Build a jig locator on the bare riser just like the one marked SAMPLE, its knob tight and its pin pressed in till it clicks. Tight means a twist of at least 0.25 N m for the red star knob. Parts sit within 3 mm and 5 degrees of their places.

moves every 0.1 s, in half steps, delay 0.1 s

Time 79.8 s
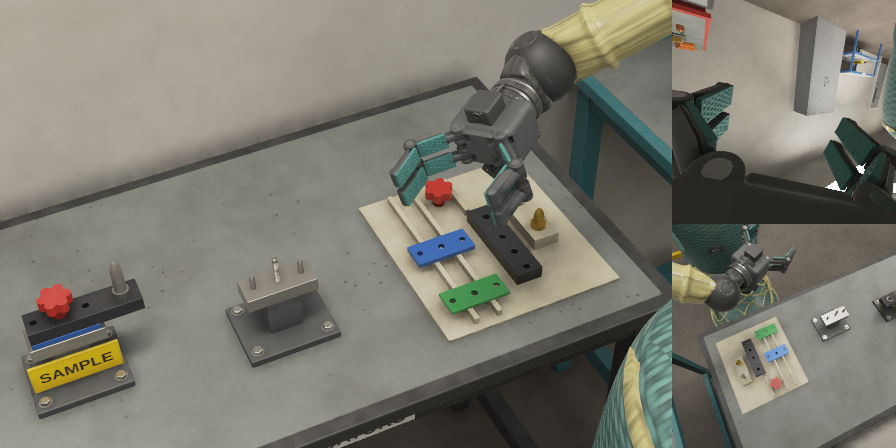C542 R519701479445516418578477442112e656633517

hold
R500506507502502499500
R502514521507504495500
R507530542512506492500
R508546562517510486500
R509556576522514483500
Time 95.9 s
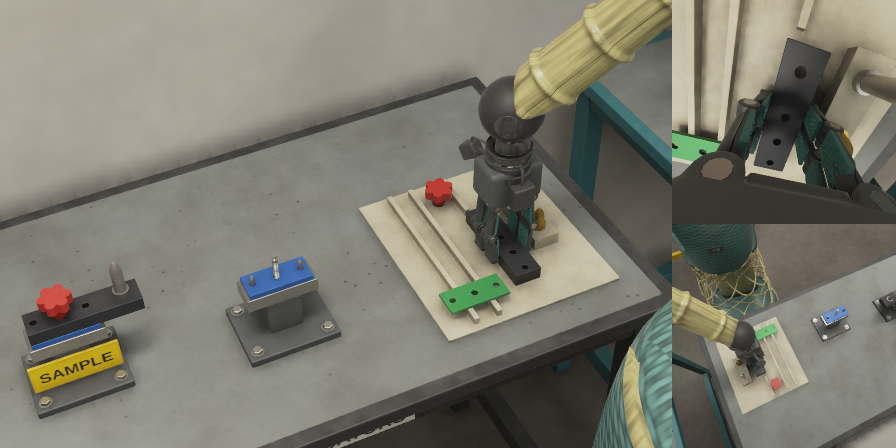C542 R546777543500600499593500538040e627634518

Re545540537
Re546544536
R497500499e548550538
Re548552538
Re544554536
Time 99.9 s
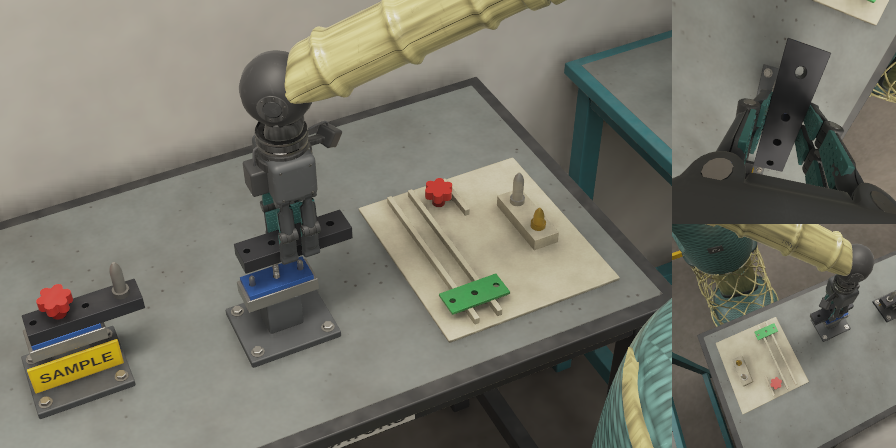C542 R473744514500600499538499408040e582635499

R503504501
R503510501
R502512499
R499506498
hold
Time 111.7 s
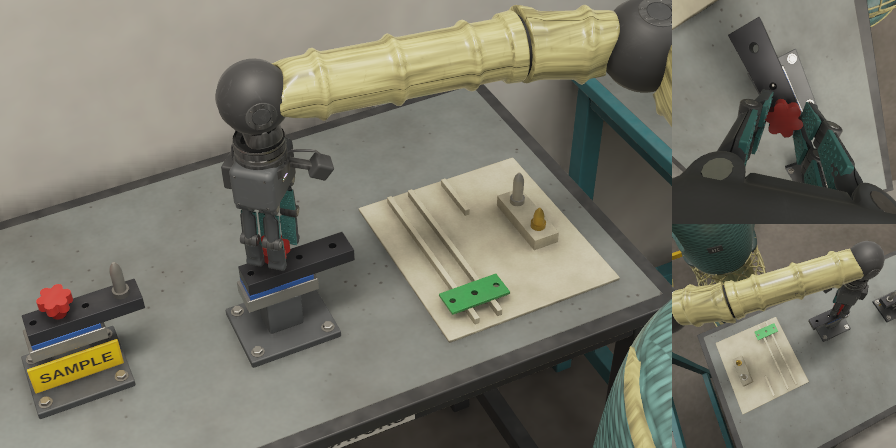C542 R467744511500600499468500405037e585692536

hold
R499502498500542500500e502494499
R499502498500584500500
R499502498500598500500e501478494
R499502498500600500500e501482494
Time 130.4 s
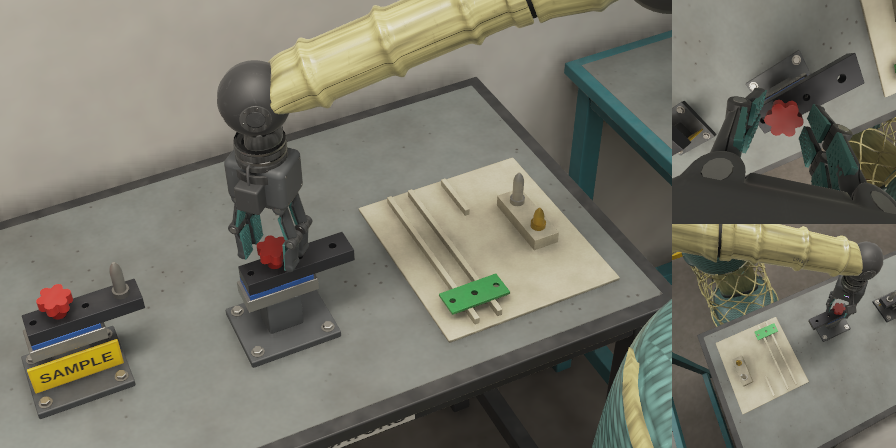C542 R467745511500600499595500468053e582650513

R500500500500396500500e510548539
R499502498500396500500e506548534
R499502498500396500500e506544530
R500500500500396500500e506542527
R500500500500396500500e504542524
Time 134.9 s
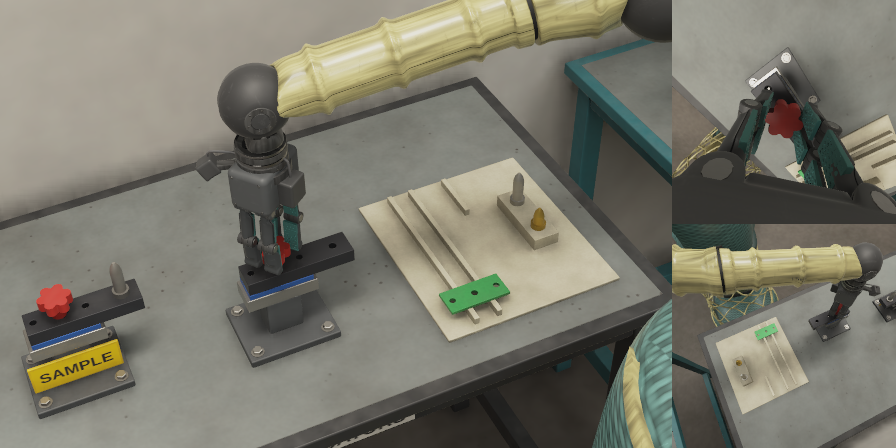C542 R467746511500600500549500587037e585668527

R500498500499604498500e492460474
R500496500500604500500e493458471
R500496500500604500500
R500496500500604500500e489456466
R500496500500604500500
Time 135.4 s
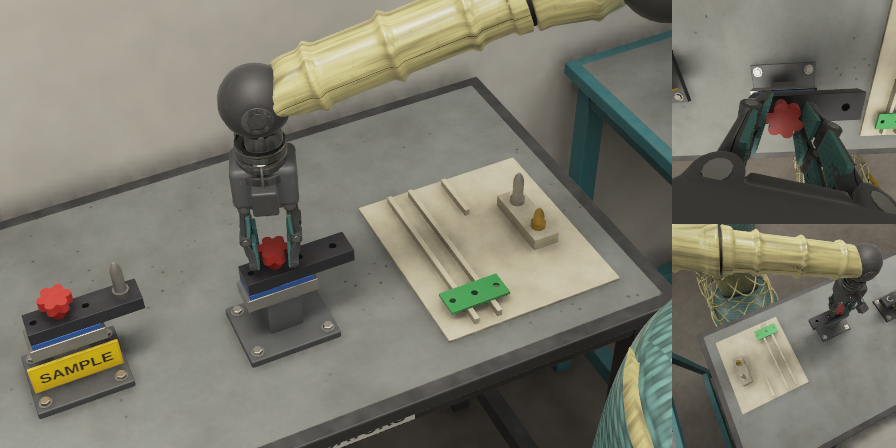C542 R467746511500600499600500495037e583657519

R500496500500604500500e486456459
R500496500500604500500
R500496500500604500500e482458452
R500496500502602499500e480460453
R500494500502568499500
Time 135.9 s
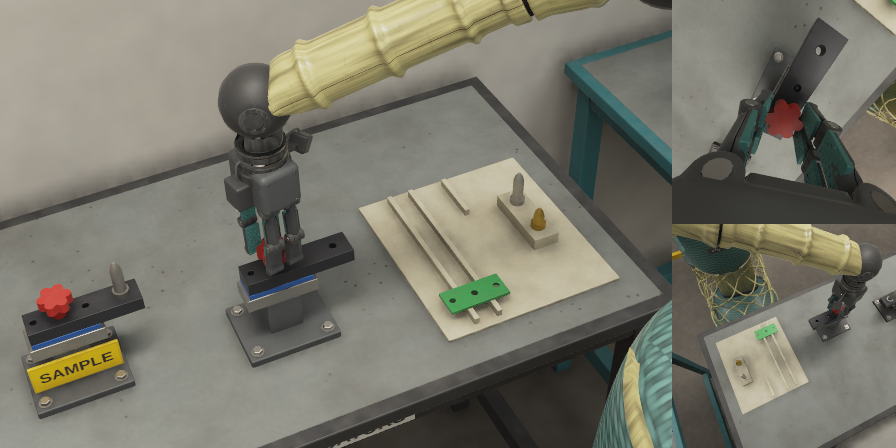C542 R467746511500600499558499418037e580645508

R500494500500526500500
hold
hold
R500494500500500500500
R500494500500500500516
hold
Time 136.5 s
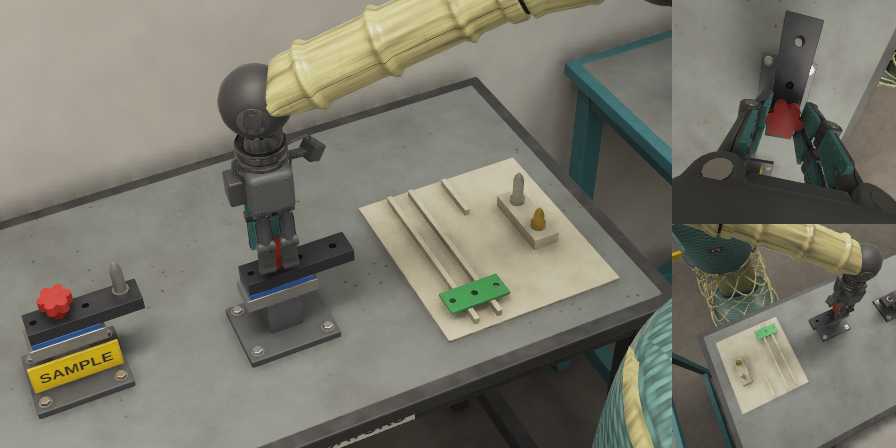C542 R467746511500600499530499405037e578642503

hold
hold
R500502500499498498500
R500502500500464500500
R500502500500422500500e514532539
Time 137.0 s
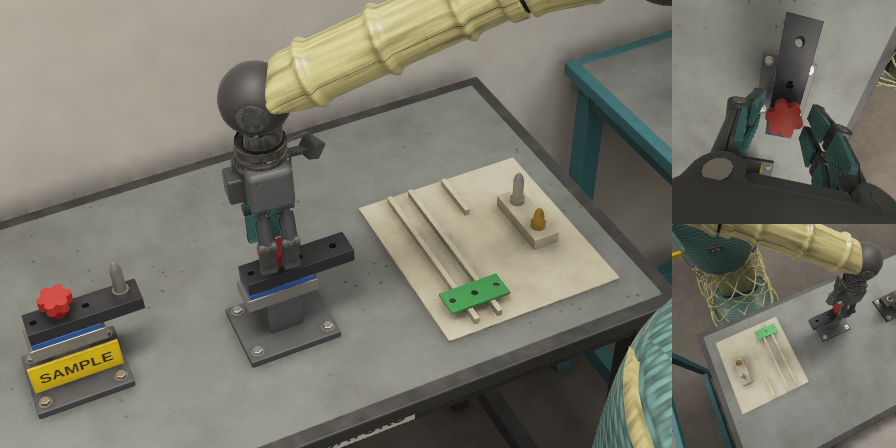C542 R467746511500600499530499405053e578642503

R503502501500400500500e518544551
R500502500500396500500e517546549
R499500498500396500500e513546544
R499500498500396500500e513546540
R500500500500396500500e510544537
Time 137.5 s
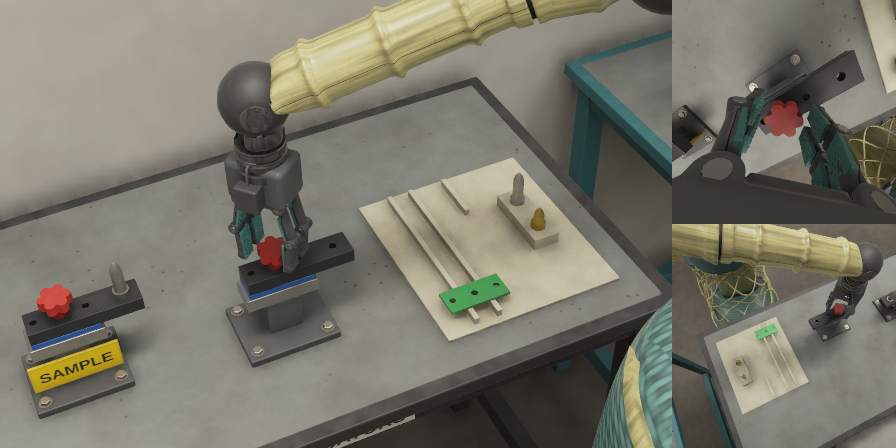C542 R467746511500600499594500465053e582652515

R500502500500396500500e508544533
R499502498500396500500e509544530
R499502498500396500500e507544529
R500500500500396500500e505542525
R502500499500396500500e506540523
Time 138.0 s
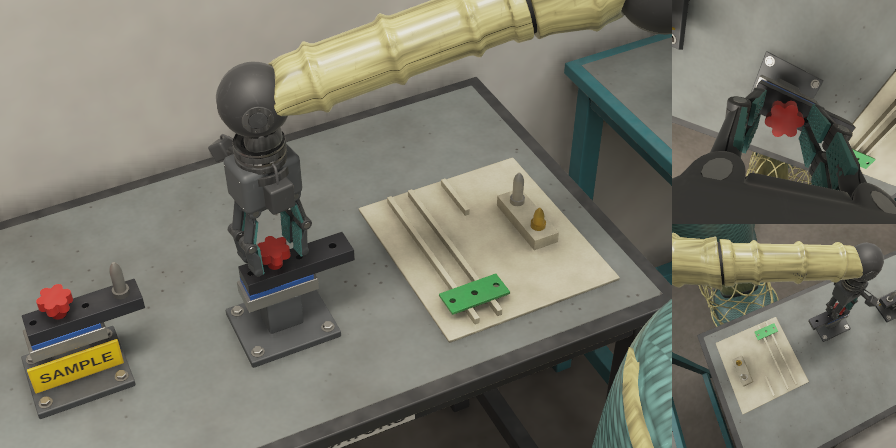C542 R467746511500600499586500552053e585665525

R501500497500396500500e505540521
R499500498500396500500e501538519
R500502500500396500500e501536516
R500502500500396500500e500536514
R499500498500396500500e499534513
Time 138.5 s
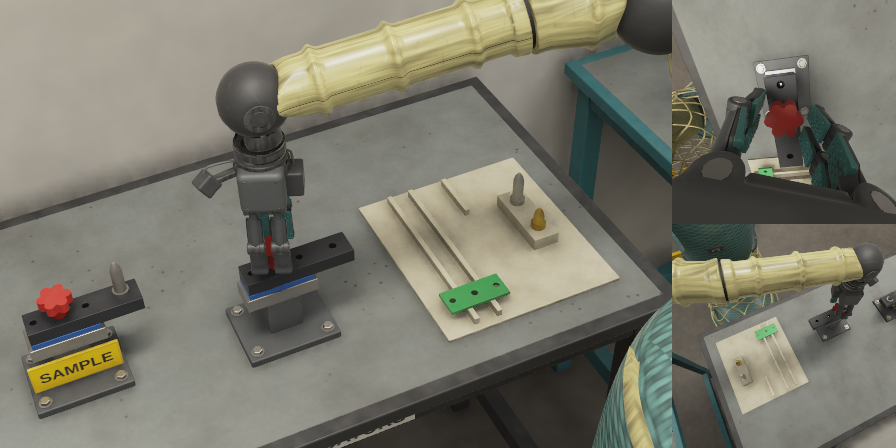C542 R467746511500600499492501600053e586676530

R500500500501396502500e502532513
R500500500501398502500e501532512
R500500500500400500500e501526509
R500500500500400500500e498526508
R499500498500402500500e498528508
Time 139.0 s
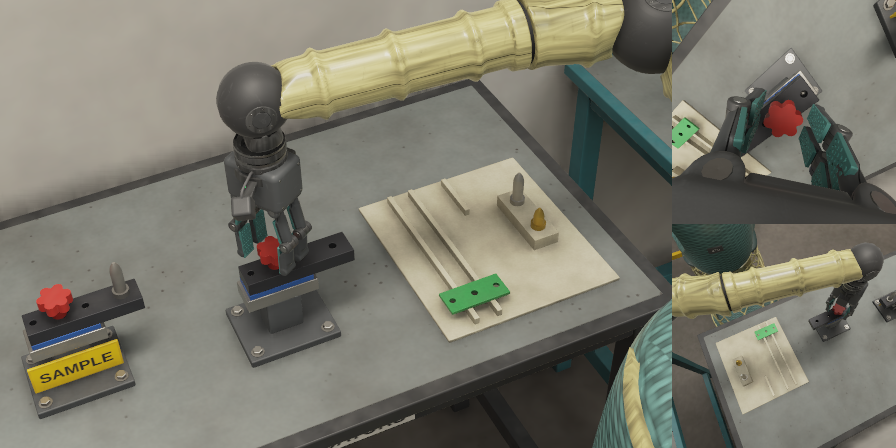C542 R467746511500600499412500548053e586685534

R502502499500402500500e497526507
R500500500500400500500e499524506
R499500498500400500500e499524506
R501500497500400500500e499524506
R500500500501420502500
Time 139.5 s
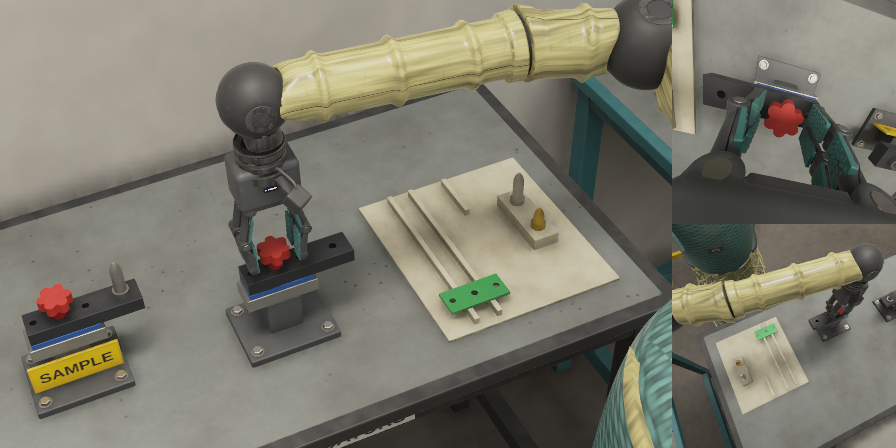C542 R467746511500600499411500455053e585692536

R500500500500460500500
hold
hold
R500500500500502500475
hold
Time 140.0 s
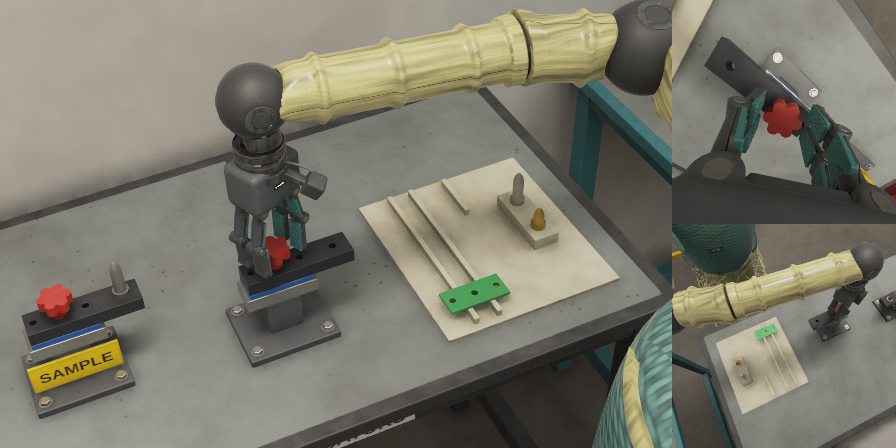C542 R467746511500600499433500426053e585693536

hold
hold
hold
hold
R499500498500520500500e500500500
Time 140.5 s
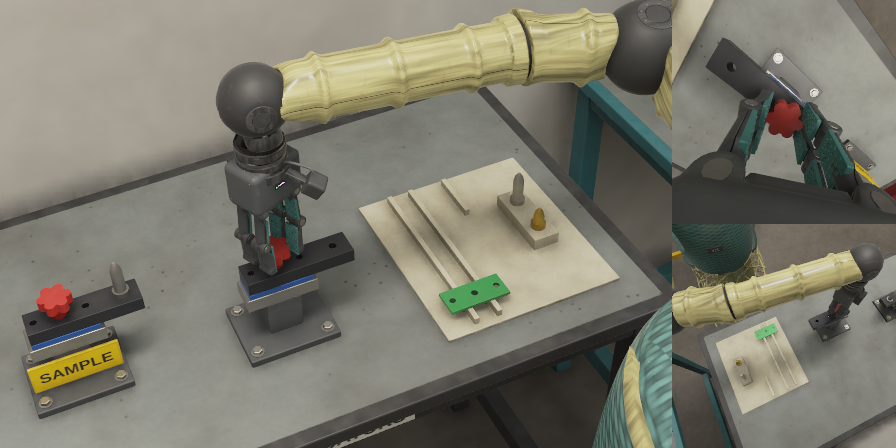C542 R467746511500600499432500426037e585693536

R499500498500560500500e502494499
R499500498500590500500
R499500498500600500500e501476494
R499500498500602500500e501480494
R499500498500602500500e500476493
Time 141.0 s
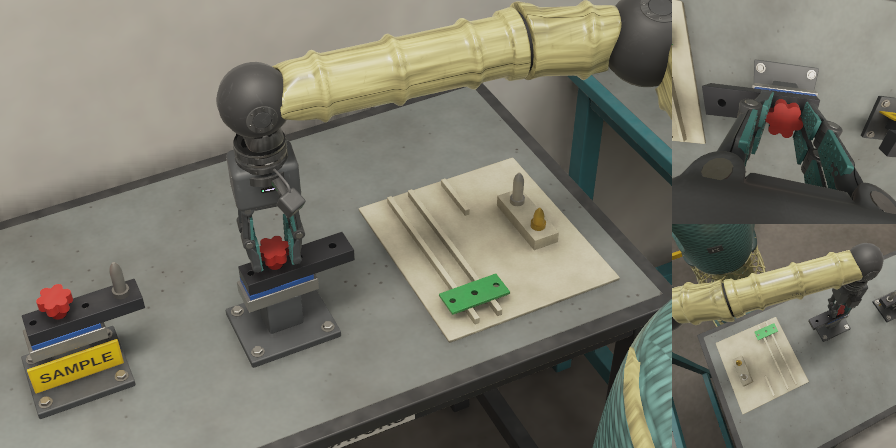C542 R467746511500600499401500487037e585690535

R499500498500602500500e500474493
R499500498500602500500e499472491
R499500498500602500500e499472491
R499500498500602500500e498472489
R499500498499602498500
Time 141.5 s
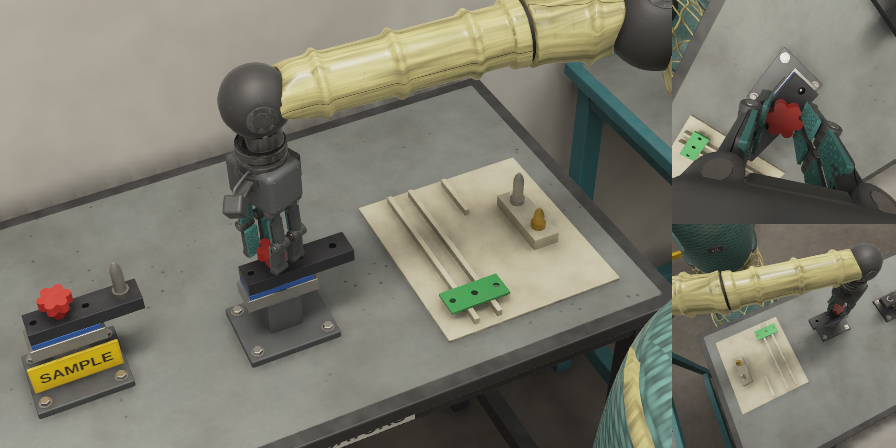C542 R467746511500600499434500575037e586683533

R500500500499602498500e498468487
R500500500499602498500e497472488
R500500500499602498500e497468485
R500500500499602498500e496466483
R500500500499604498500e496464481
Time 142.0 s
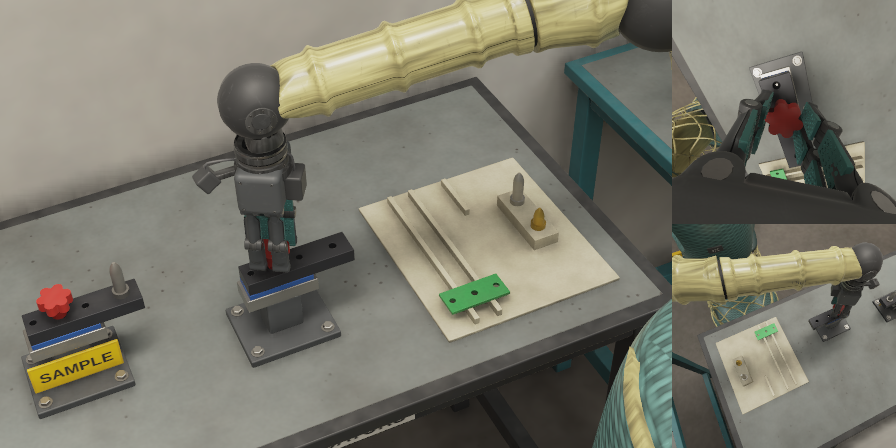C542 R467746511500600500526500597037e586673529

R500498500499606498500e494462477
R500498500500606500500e494462477
R500498500500606500500
R500498500500608500500e493456471
R500498500500608500500
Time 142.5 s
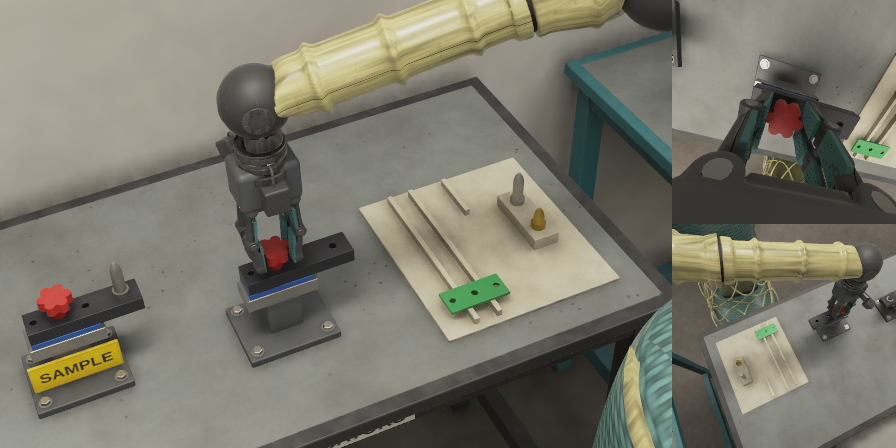C542 R467746511500600500596500528037e584662523

R500498500500606500500e491456465
R500498500500606500500
R500498500500576500500e491468472
R500498500500534500500
hold
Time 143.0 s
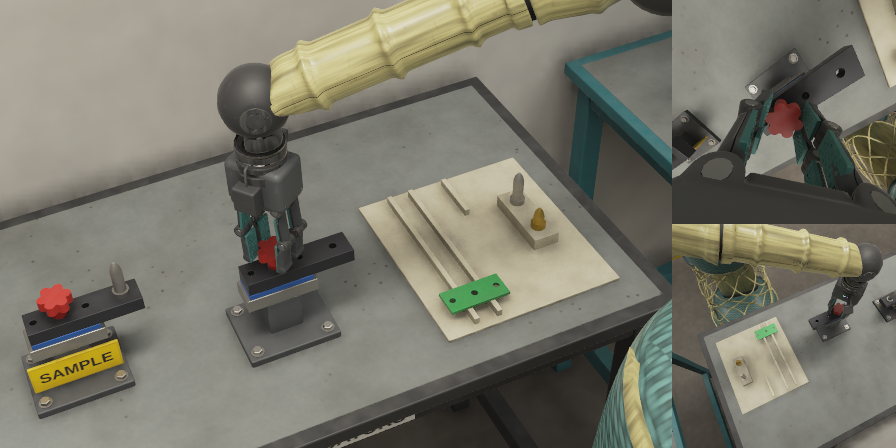C542 R467746511500600499586499449037e582652514

hold
hold
R500498500500504500519
hold
hold
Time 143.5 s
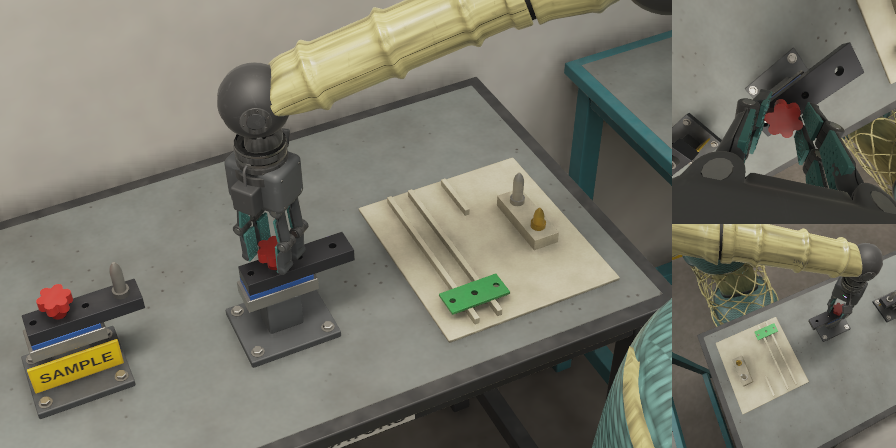C542 R467746511500600499585499447049e582651514

hold
hold
hold
R501474502
R509450506
R538448520500498500500e544476508
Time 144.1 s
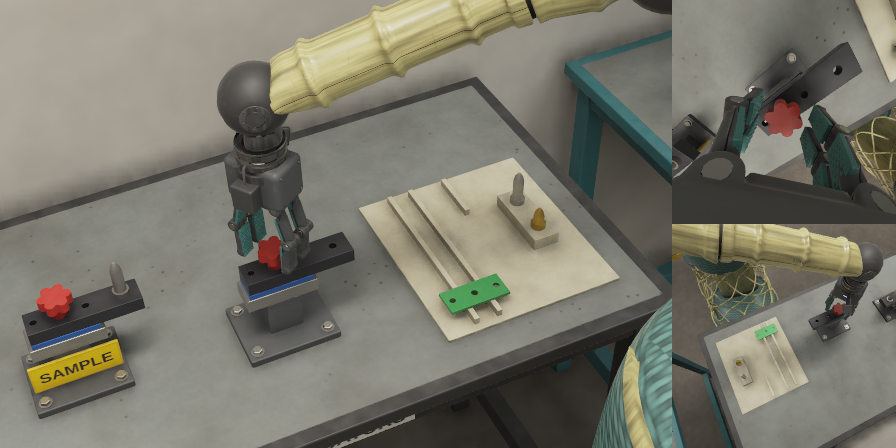C542 R467744511500600499584499446056e582650514

R566462537500496500500e569480523
R583484550500494500500e581486530
R587502550500494500500e582494531
R588512547499494498500e581498530
R586516548499494498497e578500529
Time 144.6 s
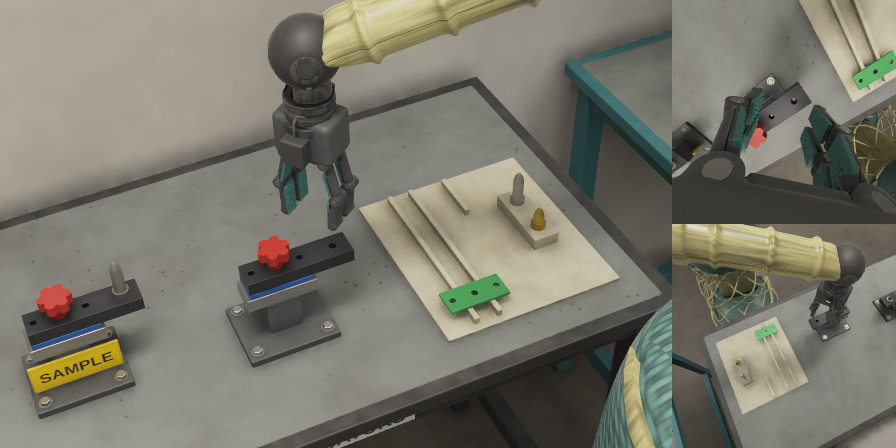C542 R484736522499600499586500450056e600645519

R587520550500494500500e577504528
R587520550502494499500e577506525
R586518548501494497500e578510522
R586518548499494498500e576510519
R584520549500494500500e577512518
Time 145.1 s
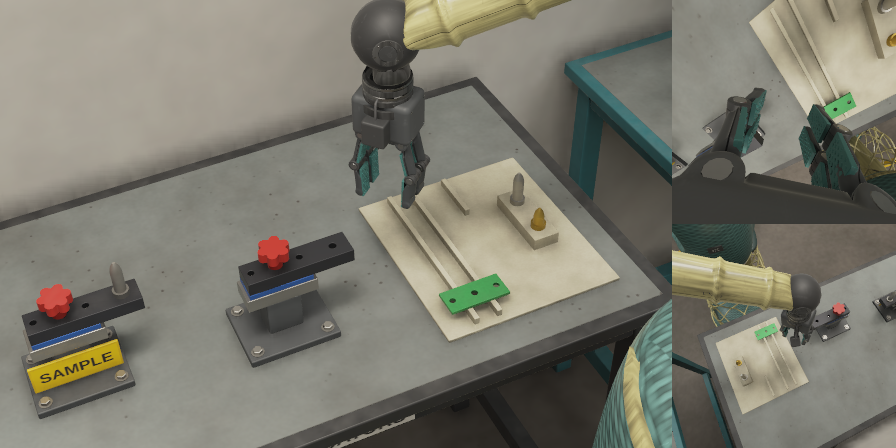C542 R508741536500600500589500455053e623646527

R586520548500494500500e576512516
R587520550499494498500e577514513
R586520548499494498500e574516510
R586522548501494497500e573518508
R583522547502496499500e572520506
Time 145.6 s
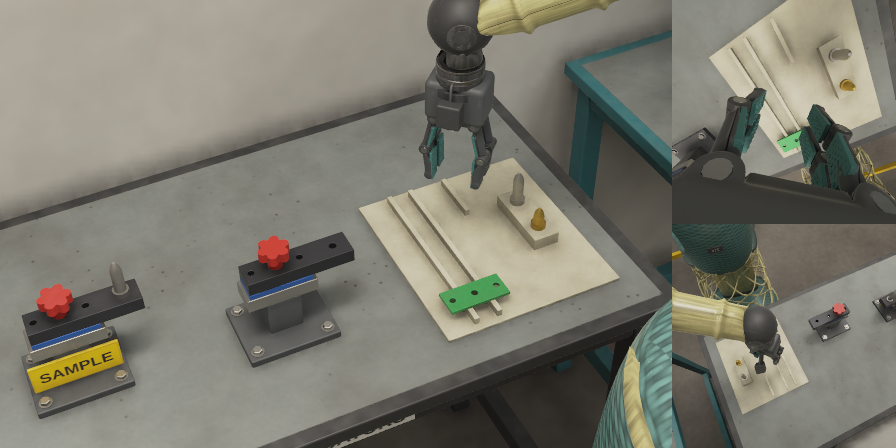C542 R532747550499600499592500460053e645650531

R579524545500496500500e568520504
R573526540500494500500e561522504
R552526530e539518505
R531526517501498497500e519514504
R512518507
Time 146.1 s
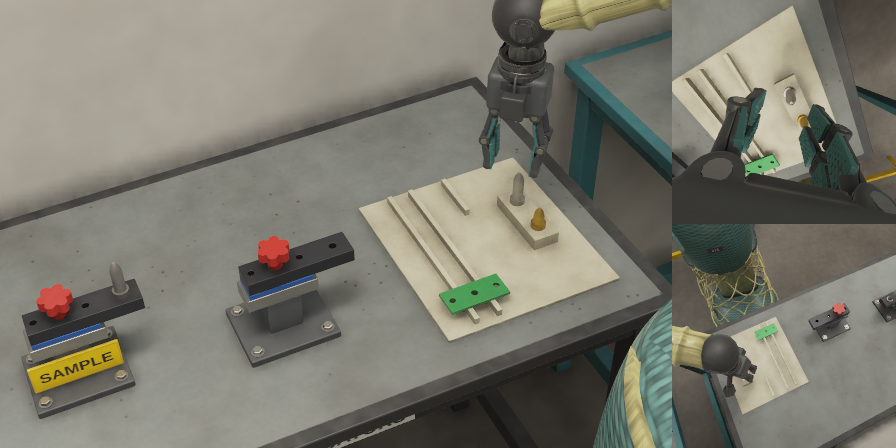C542 R551753561499600499593501464053e662656533

hold
hold
hold
R500520500500500500486
R500540500500500500480
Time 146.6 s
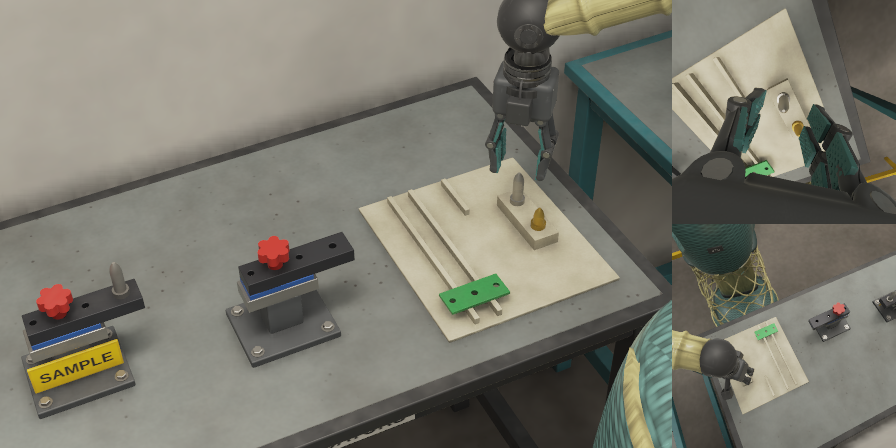C542 R554757563500600499594500465053e663657533

R500550500e493522514
R499548498500500500495e493524514
R499544498e493520512
R500536500e494514509
R500518500e496508505
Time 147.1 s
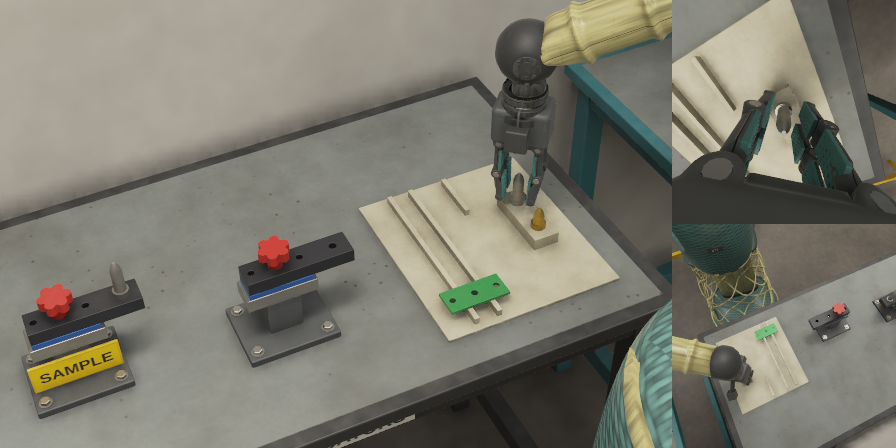C542 R554769563500600499594500465032e660662537

hold
hold
R500500500501500502468
hold
hold
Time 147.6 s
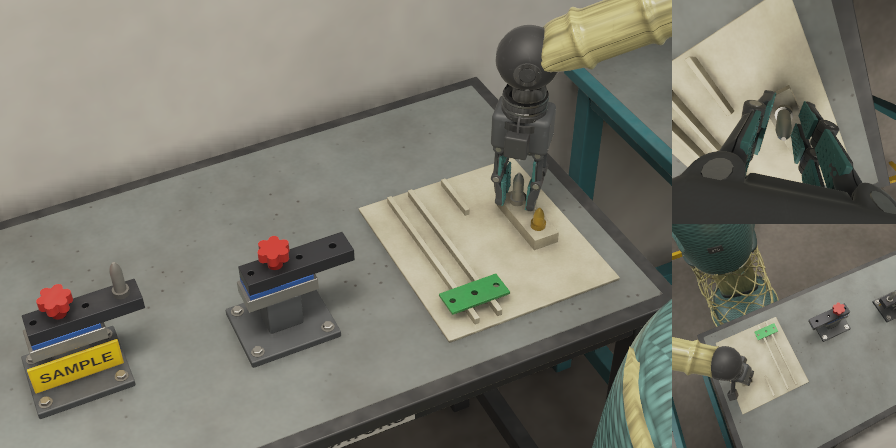C542 R554771563499600500594500465027e660663537

hold
hold
hold
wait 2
R495472496
R483446490
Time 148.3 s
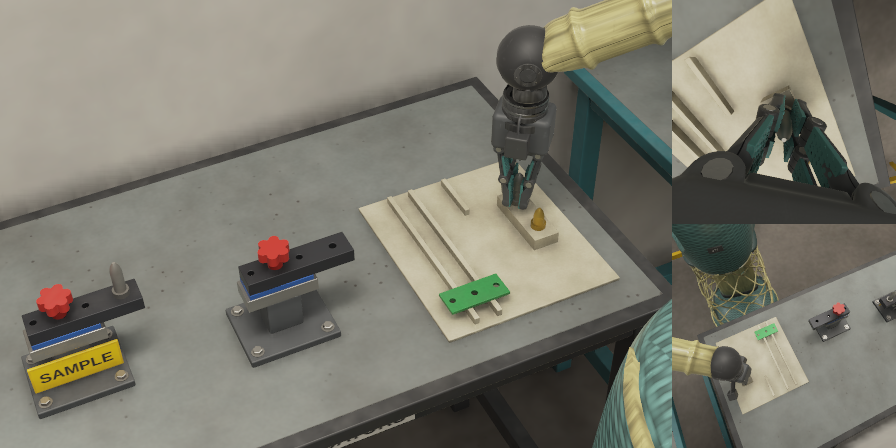C542 R554771563499600500594500465011e660663537

R454440471500498500500e472472490
R428448455499494498500e448476494
R415456449499494498500e433476495
R411460447500494500500e429478492
R414464445500494500500e427480492
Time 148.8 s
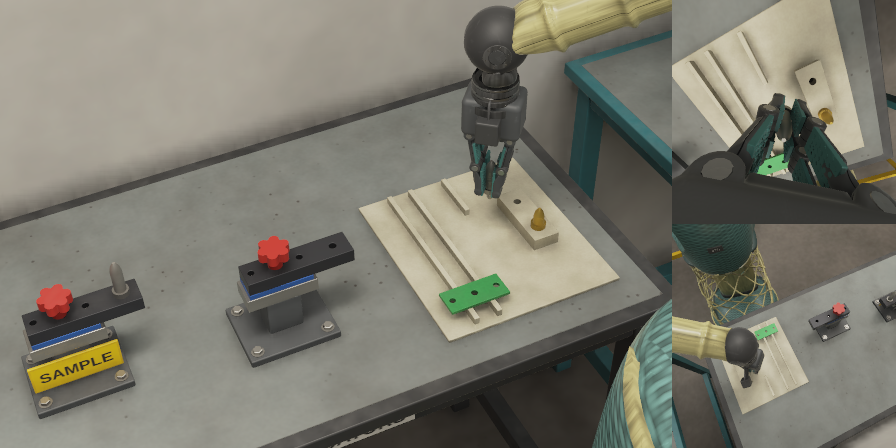C542 R540758554500600499595500468011e650656535

R412466446500494500500e427484492
R411468444501494502500e427486489
R411470444501494502500e425486486
R412468446498494501500e424488484
R412468446498494501500e425490483
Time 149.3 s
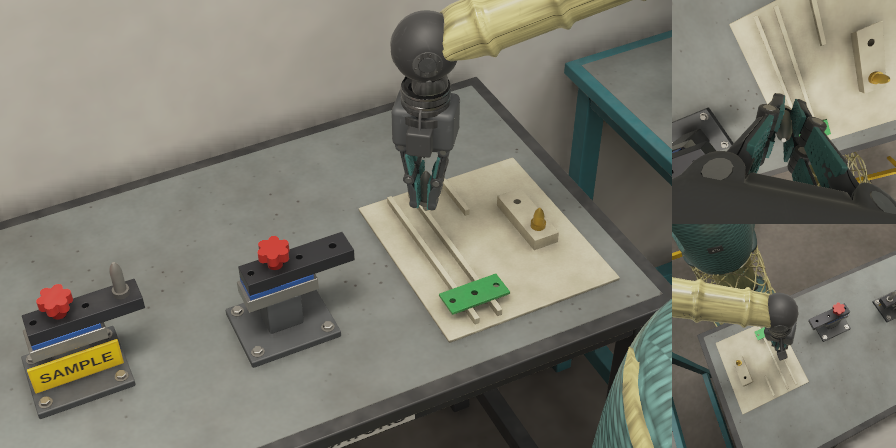C542 R518749540500600500596500473011e629651531

R416472448500494500500e427492482
R420474450500494500500e430494480
R425478454501494502500e436498481
R432486457501494502500e442500482
R451504468
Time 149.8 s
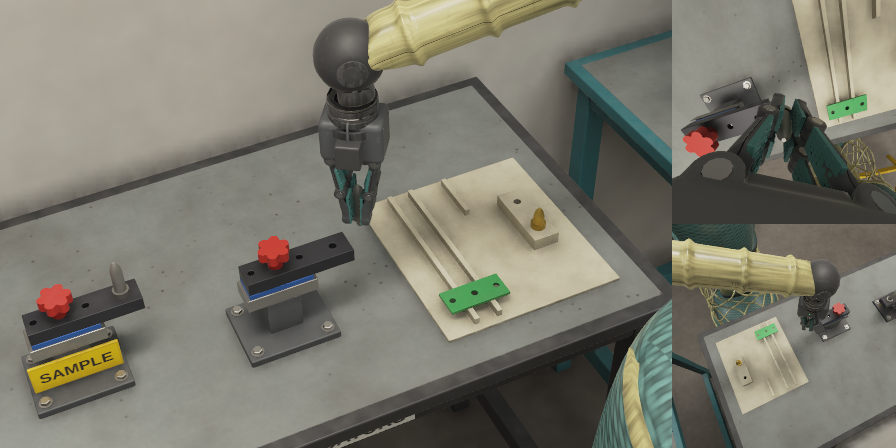C542 R495742525501600499598499479011e609649525

R470516481
R487514492
hold
hold
hold
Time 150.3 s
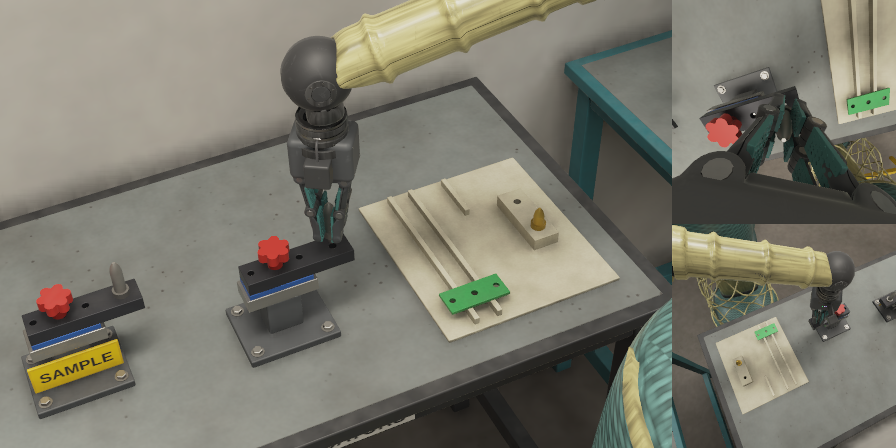C542 R486743519501600500598499481011e601650523

R500506500
R500512500
R502514499
R502512499
hold
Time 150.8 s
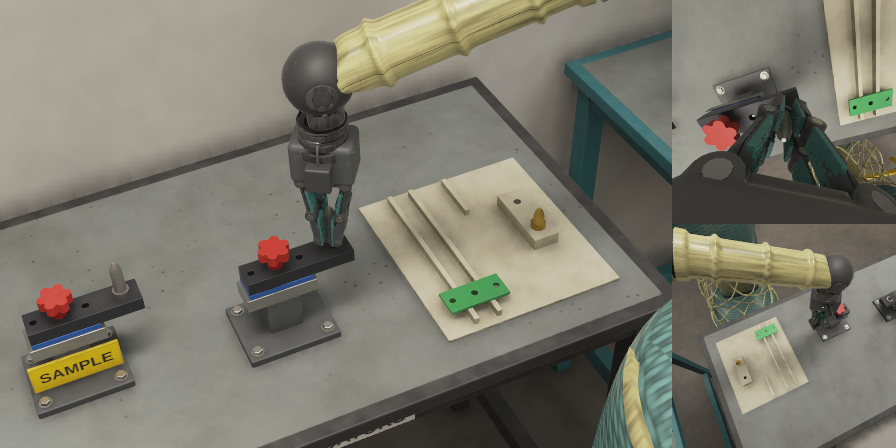C542 R486745519500600500598500481011e600651524

R500502500
hold
hold
R500510500e501512509
R500518500e500514510
R500524500e496510505
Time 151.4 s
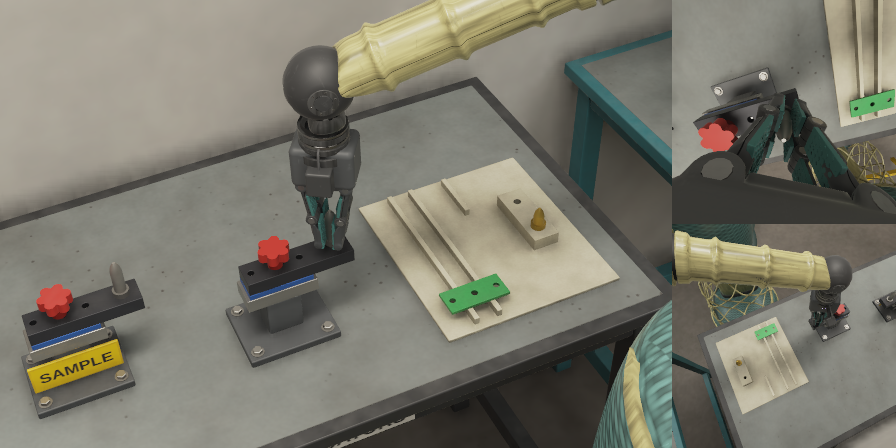C542 R486746519500600500598500481011e600652524

R500524500
R500522500
R500516500
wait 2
R500504500
R502496499
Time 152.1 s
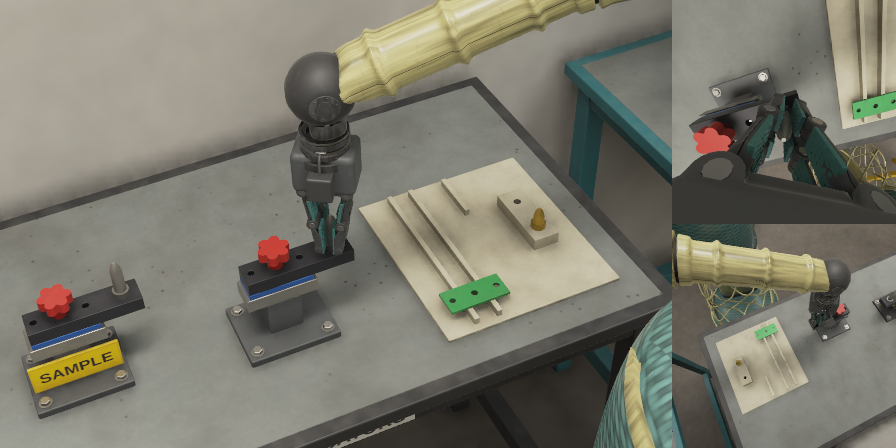C542 R486749519500600500598500481011e600653525

R502494499
hold
hold
hold
R499498498500498500529
hold
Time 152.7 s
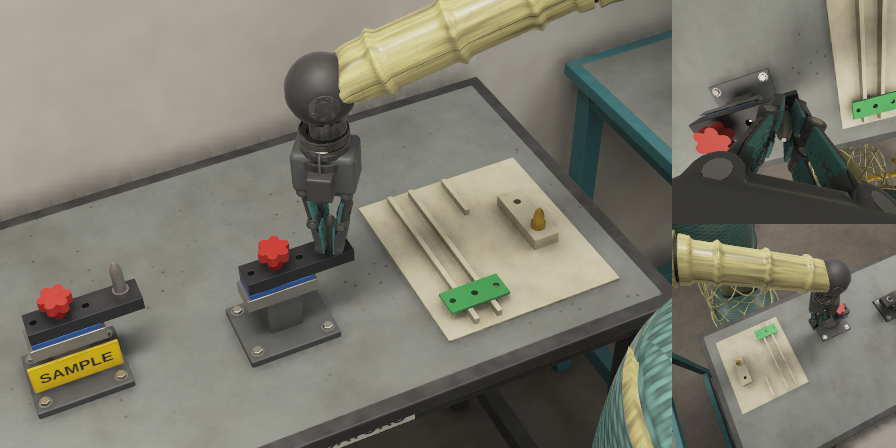C542 R486749519500600500598500481011e600652524

R500498500499500498500
hold
hold
hold
hold
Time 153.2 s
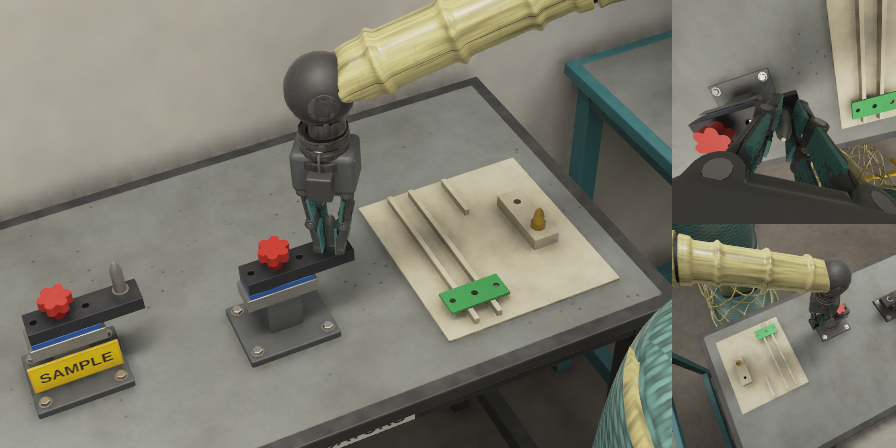C542 R486748519500600499598499481025e600652524

hold
R499496498500500500505
R501474497
R500450500500500500512e513484494
R501428504e519478492
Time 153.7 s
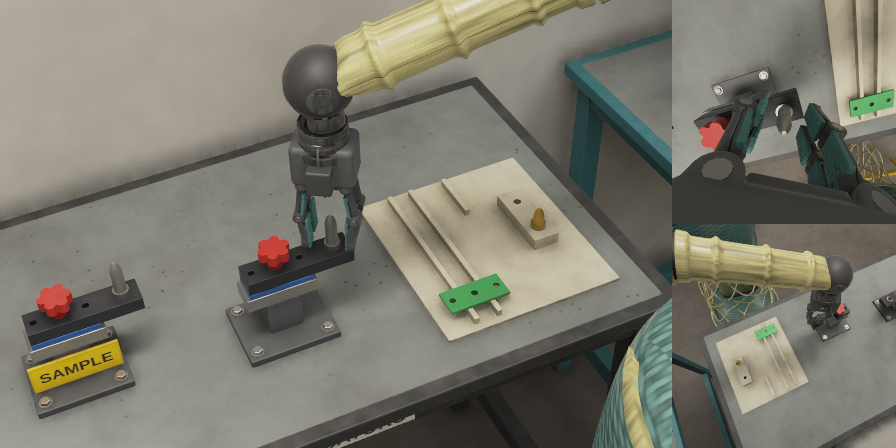C542 R486744519500600500598500481048e600651524

R502420511500500500514e518474488
R503430512e517478489
R503452512e510486493
R501476509e505492497
Re502498499
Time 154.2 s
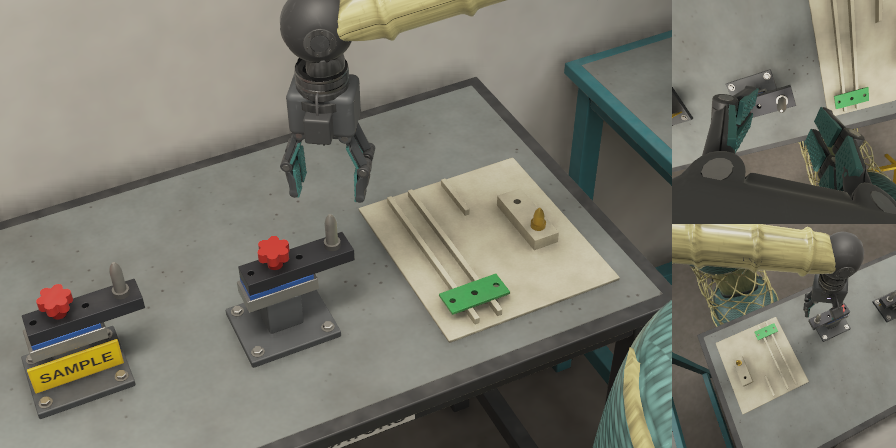C542 R487727522500600500598500481070e604646521

hold
hold
hold
hold
hold
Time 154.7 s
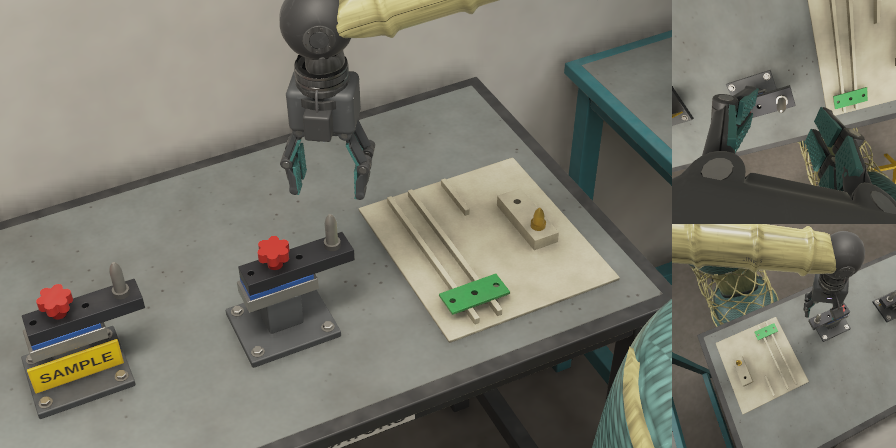C542 R487727522500600499598500481070e605645521

hold
hold
hold
hold
hold
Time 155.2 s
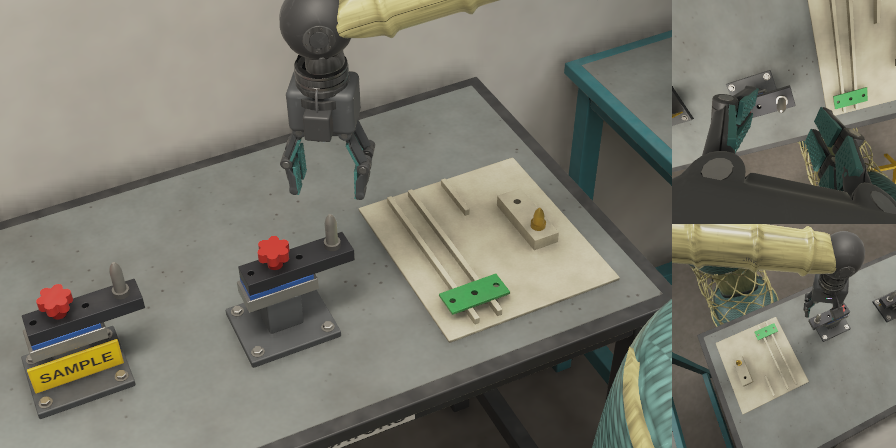C542 R487727522500600500598500481070e605645521

done
